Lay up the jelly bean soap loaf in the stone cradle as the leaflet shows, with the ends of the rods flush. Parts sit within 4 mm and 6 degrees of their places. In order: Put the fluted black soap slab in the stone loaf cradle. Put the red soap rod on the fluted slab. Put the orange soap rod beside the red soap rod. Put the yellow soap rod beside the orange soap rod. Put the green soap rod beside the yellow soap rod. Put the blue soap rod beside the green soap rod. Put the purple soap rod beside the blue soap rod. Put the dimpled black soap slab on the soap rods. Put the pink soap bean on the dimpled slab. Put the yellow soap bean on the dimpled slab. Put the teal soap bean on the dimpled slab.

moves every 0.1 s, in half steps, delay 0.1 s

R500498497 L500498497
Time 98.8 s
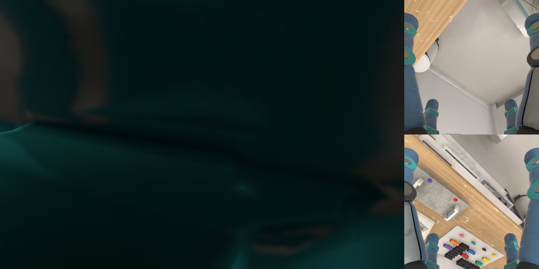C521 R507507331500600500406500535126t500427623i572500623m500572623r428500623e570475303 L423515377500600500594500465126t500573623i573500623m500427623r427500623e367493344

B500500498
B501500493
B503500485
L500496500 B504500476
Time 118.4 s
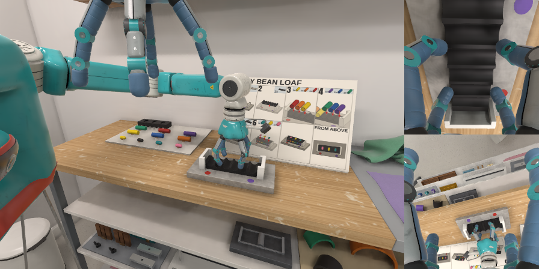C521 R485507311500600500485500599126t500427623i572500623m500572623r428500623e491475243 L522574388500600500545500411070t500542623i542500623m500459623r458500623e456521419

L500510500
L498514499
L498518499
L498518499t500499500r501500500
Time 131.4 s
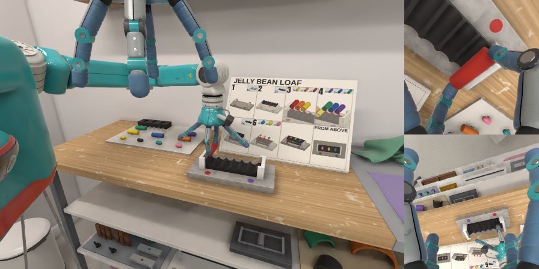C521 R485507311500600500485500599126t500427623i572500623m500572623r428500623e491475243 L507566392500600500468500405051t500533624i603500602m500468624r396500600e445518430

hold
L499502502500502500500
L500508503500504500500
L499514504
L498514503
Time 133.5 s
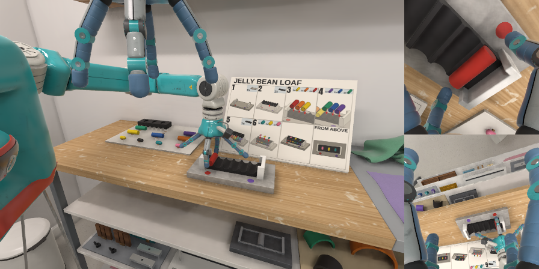C521 R485507311500600500485500599126t500427623i572500623m500572623r428500623e491475243 L507575393500600500466500406083t500552623i603500601m500456624r396500600e444521430

hold
Lt500496500
hold
hold
L498472499
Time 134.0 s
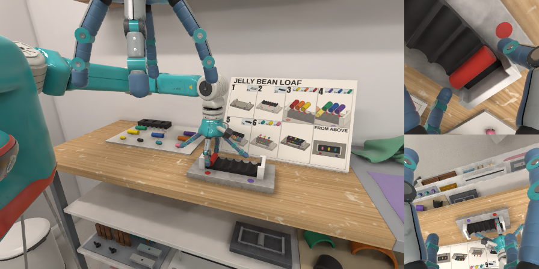C521 R485507311500600500485500599126t500427623i572500623m500572623r428500623e491475243 L507575393500600500466500406074t500543623i603500601m500457623r396500600e444521430

L497448500500498500500
L494442505500486500500
L490452510500474500500
L483466520500466500500
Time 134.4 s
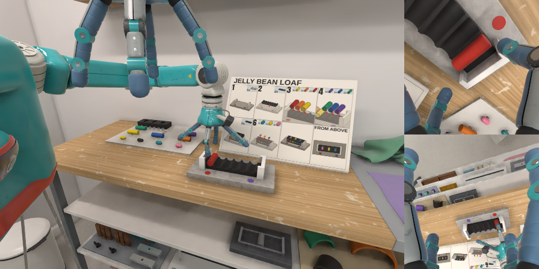C521 R485507311500600500485500599126t500427623i572500623m500572623r428500623e491475243 L506566394500600500473500404073t500543623i603500601m500457623r396500600e444518431

L475476531500464500500
L464488543500462500500
L458494549500462500500
L460500545500462500500
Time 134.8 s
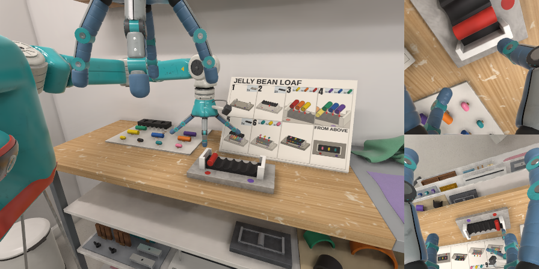C521 R485507311500600500485500599126t500427623i572500623m500572623r428500623e491475243 L501562400500600500497500400073t500543623i603500601m500457623r396500600e438515436

L466504540500464500500
L472502536500464500500
L473502537502462501500
L474502540500462500500
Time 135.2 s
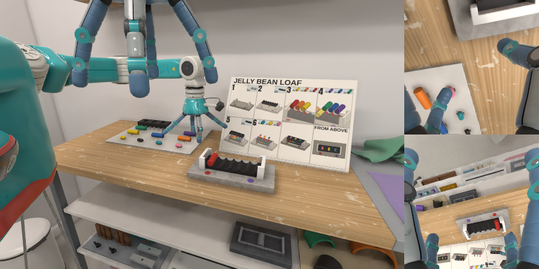C521 R485507311500600500485500599126t500427623i572500623m500572623r428500623e491475243 L494563410500600500526500403073t500543623i603500601m500457623r396500600e428513441

L475502546500462500500
L477502550500462500500
L479502549500462500500
L478502551500462500500
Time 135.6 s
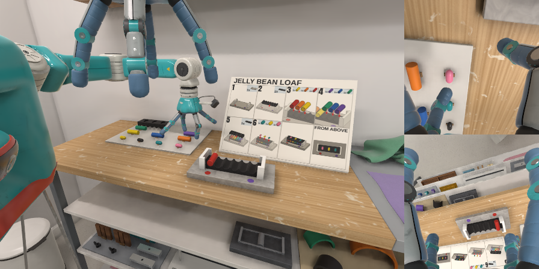C521 R485507311500600500485500599126t500427623i572500623m500572623r428500623e491475243 L488565421500600500556500417073t500543623i603500601m500457623r396500600e420510444

L479502554500464500500
L480504562500464500500
L482504566500462500500
L483506564500462500500
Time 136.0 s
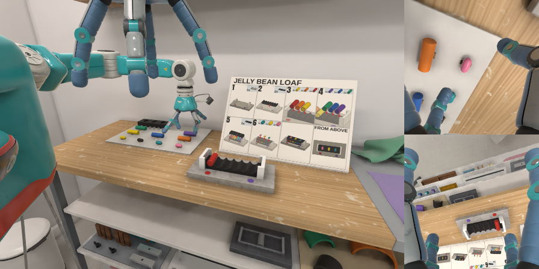C521 R485507311500600500485500599126t500427623i572500623m500572623r428500623e491475243 L484566434500600500577500436073t500543623i603500601m500457623r396500600e413508446

L486512561500462500500
L487516552500464500500
L490520542500468500500
L491528530502478501500
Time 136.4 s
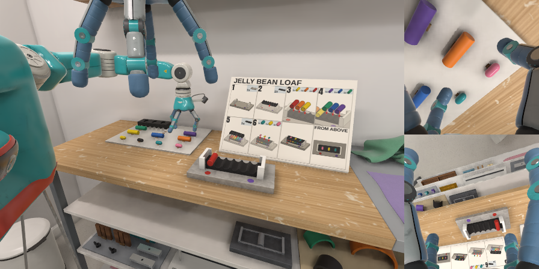C521 R485507311500600500485500599126t500427623i572500623m500572623r428500623e491475243 L481570446500600499592500460073t500543623i603500601m500457623r396500600e409507447

L494530518
L499518509501498498500
L498504503
hold
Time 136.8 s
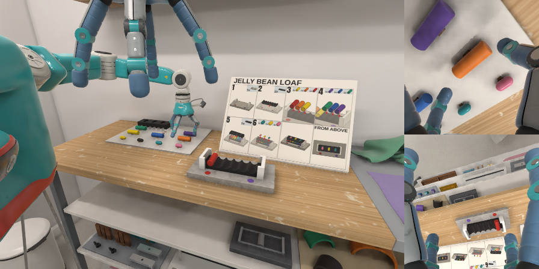C521 R485507311500600500485500599126t500427623i572500623m500572623r428500623e491475243 L480575450500600500594500467073t500543623i603500601m500457623r396500600e409509447

hold
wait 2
L498504499
L497512498
L497514498
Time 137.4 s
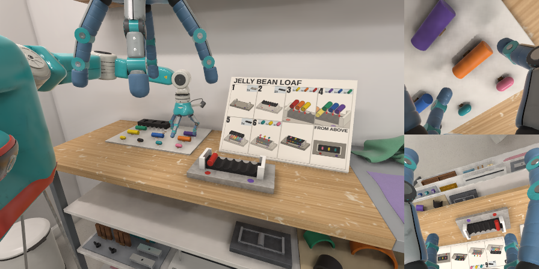C521 R485507311500600500485500599126t500427623i572500623m500572623r428500623e491475243 L480576450500600500594500467073t500543623i603500601m500457623r396500600e408509447

L498512499
L498512499
L498512499
L497506500
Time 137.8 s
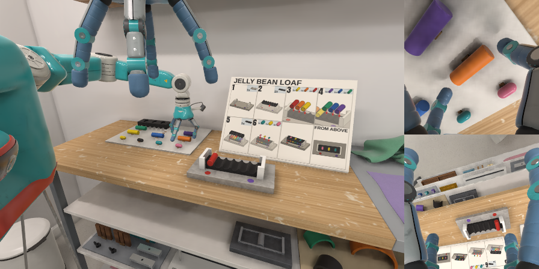C521 R485507311500600500485500599126t500427623i572500623m500572623r428500623e491475243 L480580449500600500594500467073t500543623i603500601m500457623r396500600e409511447

hold
hold
hold
Lt500488500m500511500
hold
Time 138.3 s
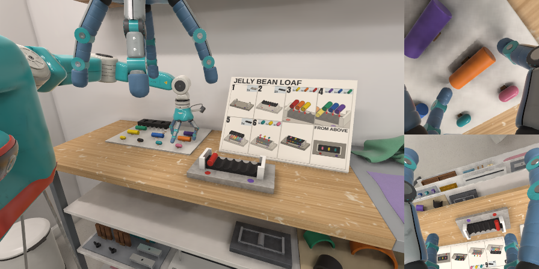C521 R485507311500600500485500599126t500427623i572500623m500572623r428500623e491475243 L479581449500600500594500467073t500543623i603500601m500457623r396500600e409511447

Lm500510500
hold
Lt500498500m500505500
Lt500497500m500507499
Lt500496499m500509498
Lt500494499m500511497
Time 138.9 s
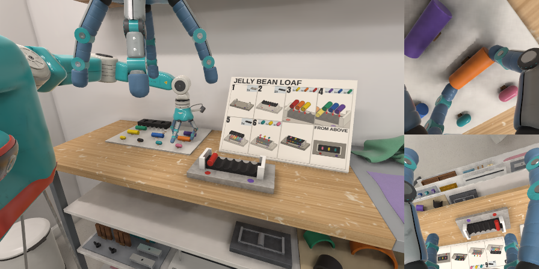C521 R485507311500600500485500599126t500427623i572500623m500572623r428500623e491475243 L479581449500600500594500467053t500533624i603500601m500467624r396500600e409511447

Lt500493498m500512496
Lt500492498m500512496
hold
hold
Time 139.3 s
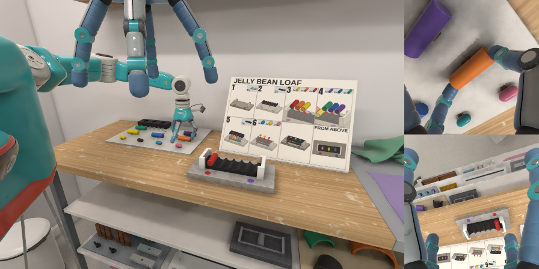C521 R485507311500600500485500599126t500427623i572500623m500572623r428500623e491475243 L479581449500600500594500467052t500533624i603500601m500468623r396500600e409511447

L500478500500502500500
L501458498500508500500
L500450493500518500500
L498450482500528500500
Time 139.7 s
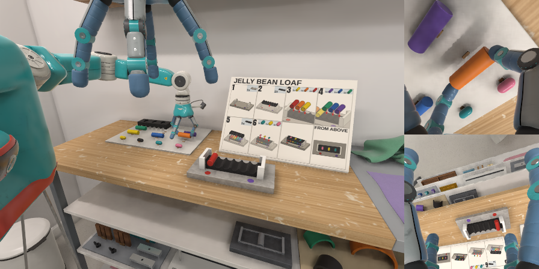C521 R485507311500600500485500599126t500427623i572500623m500572623r428500623e491475243 L480575449500600500593500462051t500533624i603500601m500468623r396500600e408509447

L503456472500534500500
L506464465500536500500
L509474453499536502500
L508482444499536502500
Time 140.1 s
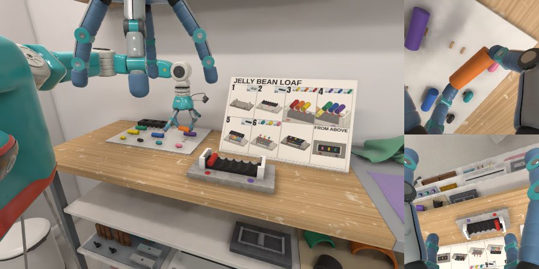C521 R485507311500600500485500599126t500427623i572500623m500572623r428500623e491475243 L481567443500600500580500440051t500533624i603500601m500468623r396500600e409506447

L510488438500536500500
L509492435500536500500
L511494437500536500500
L513494441498536499500
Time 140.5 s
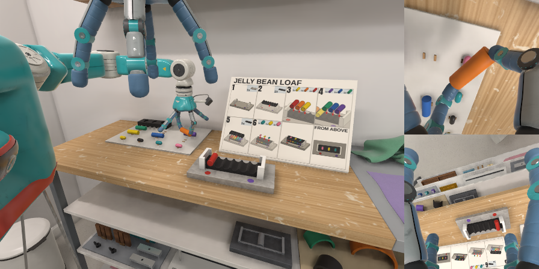C521 R485507311500600500485500599126t500427623i572500623m500572623r428500623e491475243 L483566431500600500563500423051t500533624i603500601m500468623r396500600e413508446

L516492443498536499500
L520492445500536500500
L523492447500534500500
L526492450500534500500
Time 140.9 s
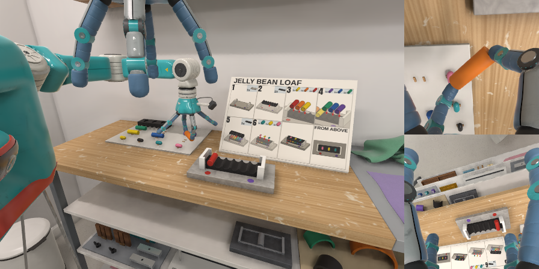C521 R485507311500600500485500599126t500427623i572500623m500572623r428500623e491475243 L488565417500600500536500407051t500533624i603500601m500468623r396500600e420511444

L529492452500536500500
L530494455500536500500
L533494457500536500500
L538492458500536500500
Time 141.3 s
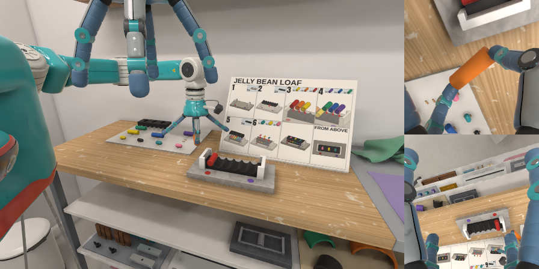C521 R485507311500600500485500599126t500427623i572500623m500572623r428500623e491475243 L495564407499600500510500400051t500533624i603500601m500468623r396500600e430514440

L548492451498536499500
L558496446498534499500
L558500450501534498500
L548502461501532498500
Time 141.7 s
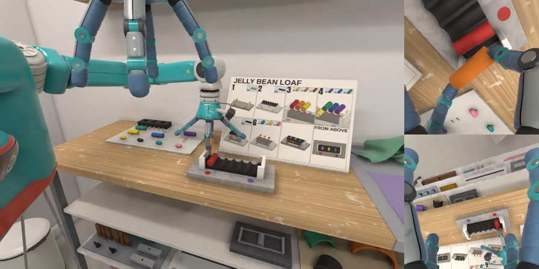C521 R485507311500600500485500599126t500427623i572500623m500572623r428500623e491475243 L507564396499600500483499401051t500533624i603500601m500468623r396500600e442517433

L529506474501524498500
L513510485500514500500
L505506493498506499500
hold
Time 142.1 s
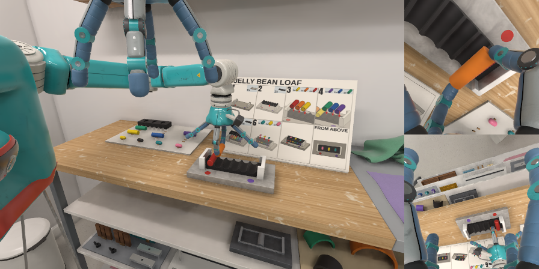C521 R485507311500600500485500599126t500427623i572500623m500572623r428500623e491475243 L513566391499600500468500405051t500533624i603500601m500468623r396500600e450518426

hold
hold
L498504499
L498510499
L497512500
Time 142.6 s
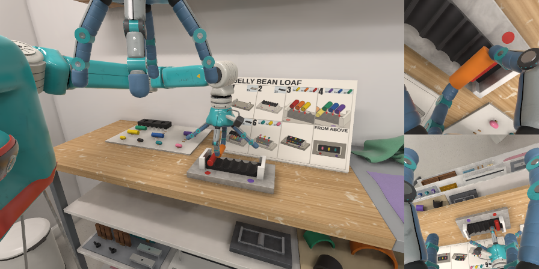C521 R485507311500600500485500599126t500427623i572500623m500572623r428500623e491475243 L513566391500600500468500405051t500533624i603500601m500468623r396500600e450519426

L497512500
L497514500
L497514500
L498512499
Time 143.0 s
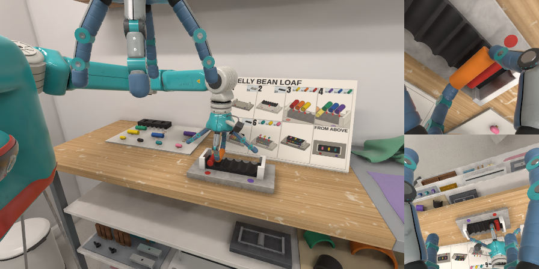C521 R485507311500600500485500599126t500427623i572500623m500572623r428500623e491475243 L513571391500600500468500405051t500533624i603500601m500468623r396500600e449520426

L498510499
L498510499
L498510499
L498506499
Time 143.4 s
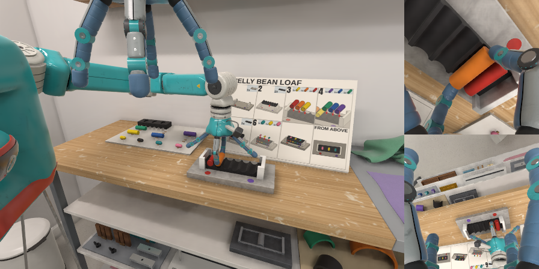C521 R485507311500600500485500599126t500427623i572500623m500572623r428500623e491475243 L513574391500600500468500405051t500533624i603500601m500468623r396500600e449522426

hold
hold
Lt500517499m500489500
Lt500519499m500488500
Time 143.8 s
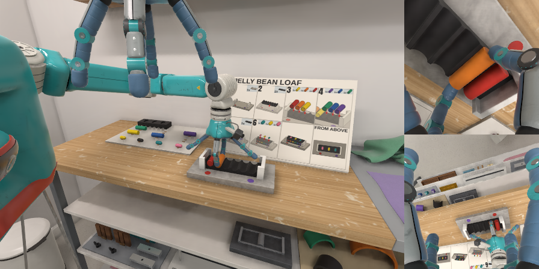C521 R485507311500600500485500599126t500427623i572500623m500572623r428500623e491475243 L513575391500600499468500405051t500533624i603500601m500468623r396500600e449522426

Lt500520499m500487501
Lt500507499m500491500
Lt500496500m500497500
Lt500492501m500501500
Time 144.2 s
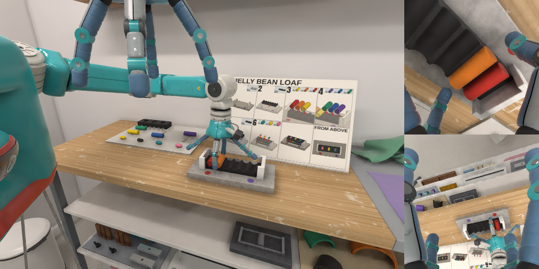C521 R485507311500600500485500599126t500427623i572500623m500572623r428500623e491475243 L513575391500600500468500405083t500552622i603500601m500455623r396500600e449523426

Lt500493501
hold
Lt500498500
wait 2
L500474500
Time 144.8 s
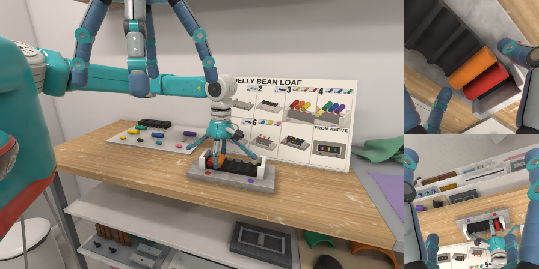C521 R485507311500600500485500599126t500427623i572500623m500572623r428500623e491475243 L513575391500600500468500405073t500543623i603500601m500457623r396500600e449523426

L499450502
L490440507500490500500
L473442520500476500500
L450460543500470500500
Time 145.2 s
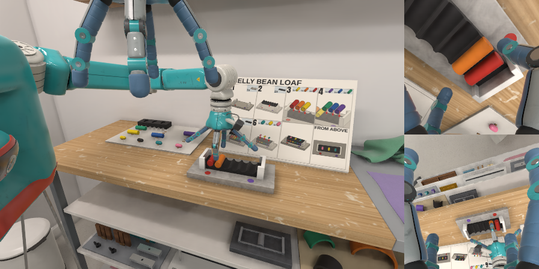C521 R485507311500600500485500599126t500427623i572500623m500572623r428500623e491475243 L513569391500600500469500405073t500543623i603500601m500457623r396500600e449519427

L430482560500470500500
L419496568500468500500
L419500568500466500500
L421504566499466502500
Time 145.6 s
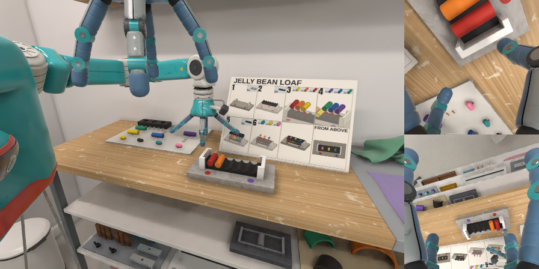C521 R485507311500600500485500599126t500427623i572500623m500572623r428500623e491475243 L498563403501600500494500400073t500543623i603500601m500457623r396500600e435514438

L422506565500464503500
L425504564502464501500
L429502562500464500500
L429500562500464500500
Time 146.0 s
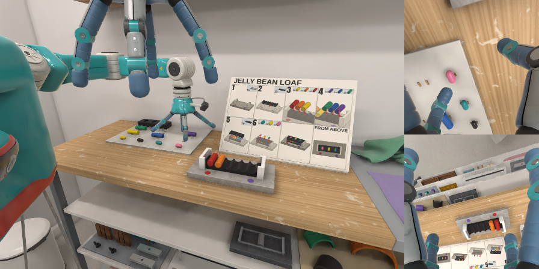C521 R485507311500600500485500599126t500427623i572500623m500572623r428500623e491475243 L481564418500600500521500402073t500543623i603500601m500457623r396500600e415508446

L429500562500464500500
L429500562500464500500
L430500560499466502500
L428498559499466502500
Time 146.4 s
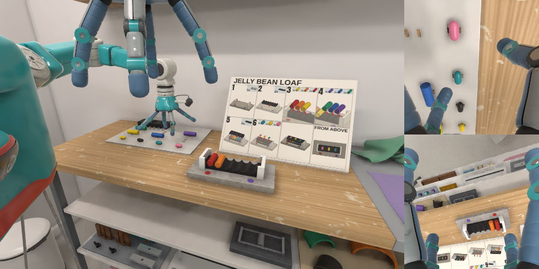C521 R485507311500600500485500599126t500427623i572500623m500572623r428500623e491475243 L466565431500600500547500412073t500543623i603500601m500457623r396500600e397495447

L426498562500464500500
L425500564500464500500
L426504565500464500500
L425504567500464500500e471454475
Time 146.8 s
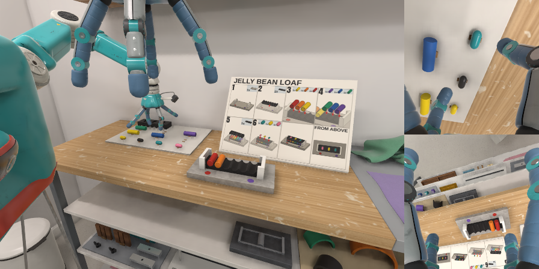C521 R485507311500600500485500599126t500427623i572500623m500572623r428500623e491475243 L452566443500600500566500425073t500543623i603500601m500457623r396500600e386478441

L423502566500466500500e473464476
L422504565500468500500
L422510565502472501500
L427518561502472501500
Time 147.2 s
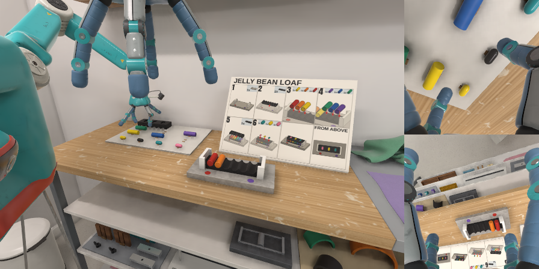C521 R485507311500600500485500599126t500427623i572500623m500572623r428500623e491475243 L435567457500600500584500445073t500543623i603500601m500457623r396500600e380469435

L434526554500472500500
L455530539500480500500
L476530520500490500500
L490518507
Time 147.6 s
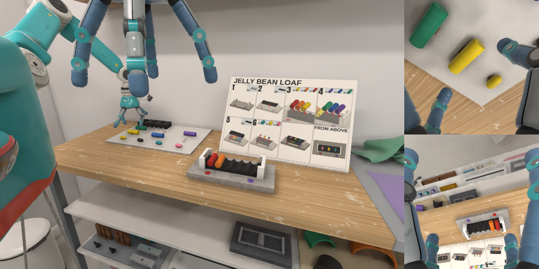C521 R485507311500600500485500599126t500427623i572500623m500572623r428500623e491475243 L420572469500600500593500464073t500543623i603500601m500457623r396500600e380470435

hold
L498496499
hold
hold
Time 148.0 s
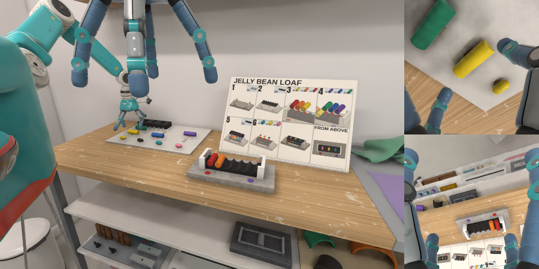C521 R485507311500600500485500599126t500427623i572500623m500572623r428500623e491475243 L418576471500600500594500466073t500543623i603500601m500457623r396500600e380471436

hold
L500496497
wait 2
L500498500
hold
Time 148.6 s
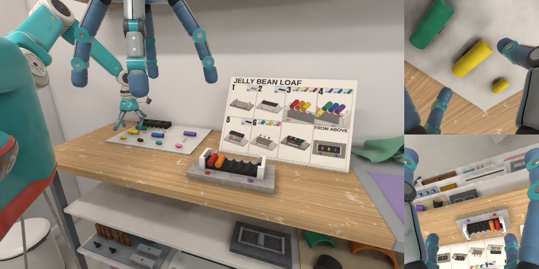C521 R485507311500600500485500599126t500427623i572500623m500572623r428500623e491475243 L418576471500600500594500466073t500543623i603500601m500457623r396500600e380471436

hold
L500502500
L499510502
L499514502
L499514502
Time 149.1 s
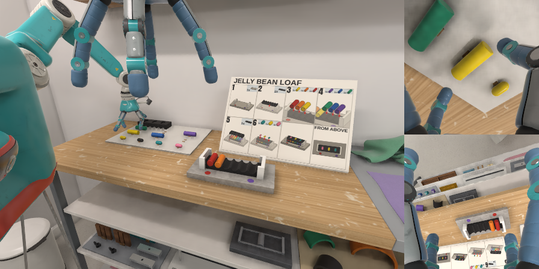C521 R485507311500600500485500599126t500427623i572500623m500572623r428500623e491475243 L418577471500600500594500466073t500543623i603500601m500457623r396500600e380472437

L499512502
L500512500
hold
hold
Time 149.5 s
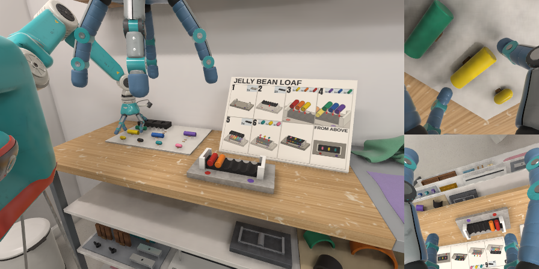C521 R485507311500600500485500599126t500427623i572500623m500572623r428500623e491475243 L418580471500600500594500466073t500543623i603500601m500457623r396500600e381474438

hold
Lt500491500m500508500
Lt500488500m500511500
Lm500511500
hold
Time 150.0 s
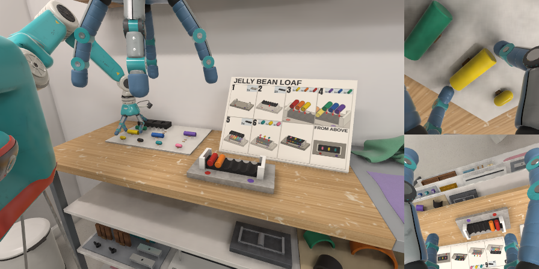C521 R485507311500600500485500599126t500427623i572500623m500572623r428500623e491475243 L418581471500600500594500466062t500537623i603500601m500462623r396500600e381474438

hold
Lt500497500m500506499
Lt500496499m500508498
Lt500494498m500510497
Lt500493498m500511497
Lt500492497m500512496
Lm500513497
hold
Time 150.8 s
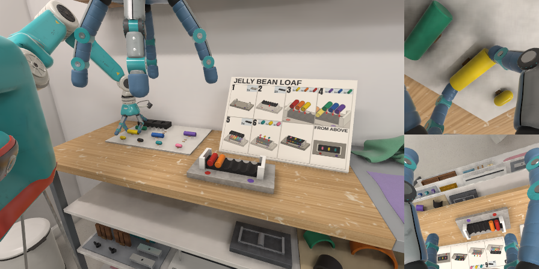C521 R485507311500600500485500599126t500427623i572500623m500572623r428500623e491475243 L418581471500600500594500466052t500532623i603500601m500468623r396500600e381474438

L498494499
L498474499500502500500
L501450496500508500500
L521438481501520498500
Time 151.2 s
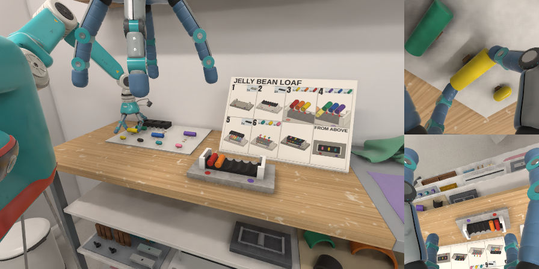C521 R485507311500600500485500599126t500427623i572500623m500572623r428500623e491475243 L418578471500600500594500465051t500533623i603500601m500468623r396500600e381473438

L544438463501532498500
L564454448502536501500
L580474437500534500500
L585490430501534498500
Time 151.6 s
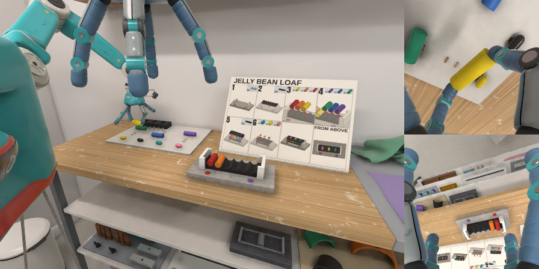C521 R485507311500600500485500599126t500427623i572500623m500572623r428500623e491475243 L429567462500600501583500444051t500533623i603500601m500468623r396500600e379468434

L581494428501536498500
L578494428501536498500
L580492429500536497500
L579490434500538497500
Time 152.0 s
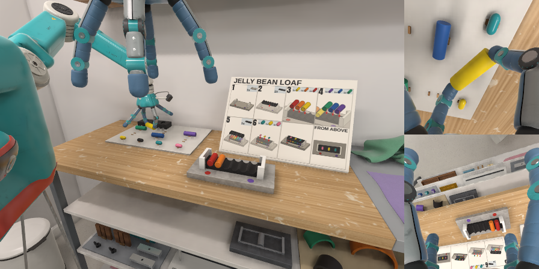C521 R485507311500600500485500599126t500427623i572500623m500572623r428500623e491475243 L448566447502600502565500424051t500533623i603500601m500468623r396500600e384474439

L577490434501538498500
L578490433501538498500
L581490432500538497500e569582520
L583492429500538497500e582578509
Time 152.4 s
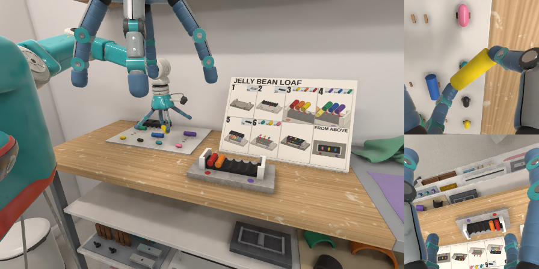C521 R485507311500600500485500599126t500427623i572500623m500572623r428500623e491475243 L466565432503600501540500408051t500533623i603500601m500468623r396500600e393491446

L584494427501538498500
L583494429501538498500
L585492430500538497500
L583492429500536497500
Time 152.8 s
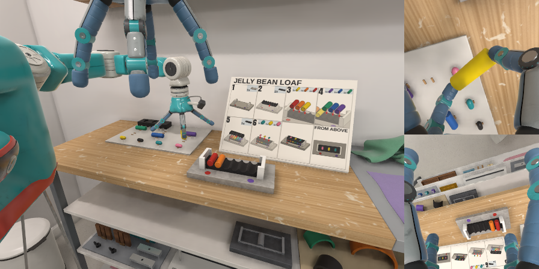C521 R485507311500600500485500599126t500427623i572500623m500572623r428500623e491475243 L485564417504600500512500401051t500533623i603500601m500468623r396500600e413507446

L583492429500534497500
L584494427500532497500
L584496427501528498500
L580500429501526498500
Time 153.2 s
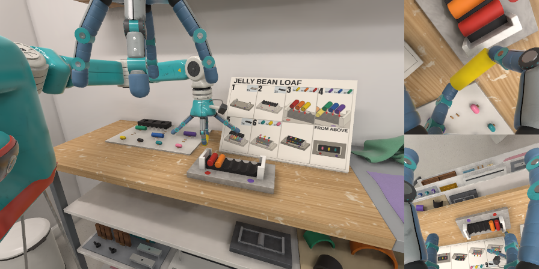C521 R485507311500600500485500599126t500427623i572500623m500572623r428500623e491475243 L502563403505600499489499401051t500533623i603500601m500468623r396500600e435516438

L571502438500526497500
L550508455500522497500
L527512473500516497500
L508508489
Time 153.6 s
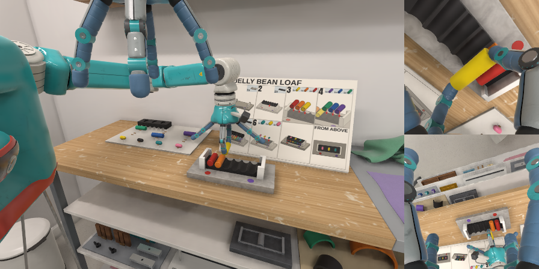C521 R485507311500600500485500599126t500427623i572500623m500572623r428500623e491475243 L518565390506600498470500405051t500533623i603500601m500468623r396500600e450518426

hold
hold
hold
hold
hold
